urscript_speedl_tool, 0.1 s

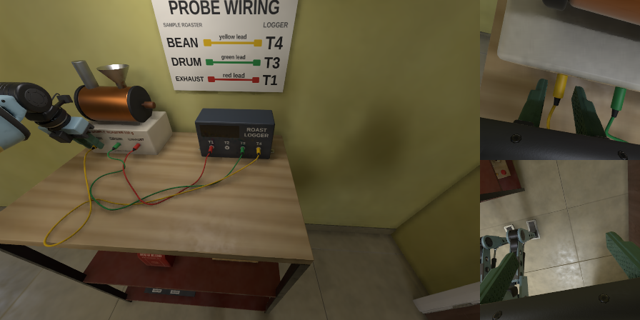R 448 198 22, 0 100 0, 100 0 -7, 110. L -522 330 470, 2 93 37, 100 0 -5, 32. Base. Head 4 40. Camera 389, 0 65 76, 100 0 0

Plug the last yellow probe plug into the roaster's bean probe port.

speedl(in_tool([0.000, 0.000, 0.000, 0.00, 0.00, 0.00]), a=5) # right
rq_move(0) # right
speedl(in_tool([0.000, 0.000, 0.000, 0.00, 0.00, 0.00]), a=5) # left
rq_move(180) # left
set_base([0.000, 0.000, 0.00])
set_head([0.00, 0.00])
